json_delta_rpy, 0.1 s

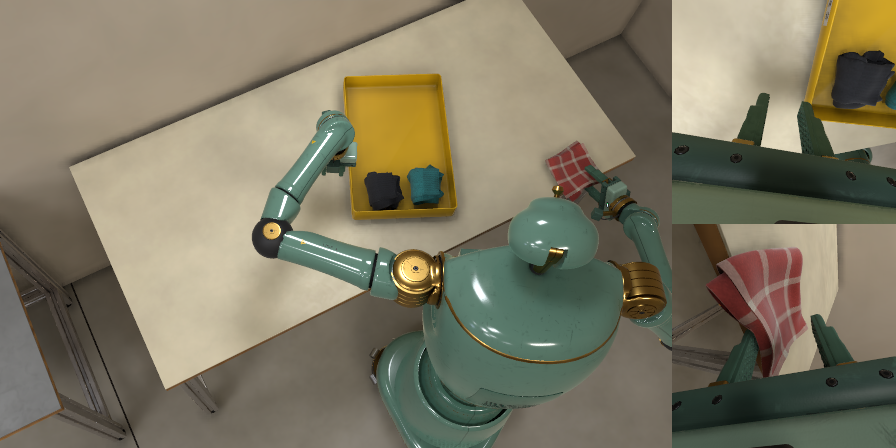R 503 -288 831, 80 44 -41, 36 20 91, 58. L 421 422 962, 0 0 -100, 0 -100 0, 33. Base. Camera -405 437 2679, 37 -2 -93, 4 -100 3

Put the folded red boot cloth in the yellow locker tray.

{"right": {"grip": 0.16}}
